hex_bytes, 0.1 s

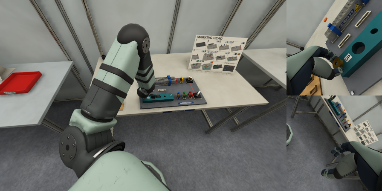R 542 471 -182, 0 100 0, -26 0 97, 51, tips 12 8 104, 20 71 105, 5 71 105, -8 34 56. L 3 592 455, 0 100 1, 10 1 -100, 20, tips 16 -25 103, 20 -60 105, 6 -57 104, -8 -36 47. Base. Head 40 52. Camera 653, 0 78 62, 100 0 0

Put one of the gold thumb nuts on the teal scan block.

8008008008008008005DC8008008008008008008008008008008008007FA7FE8077F680E9E4EEE800800800800800800800800800800800800800800800800800
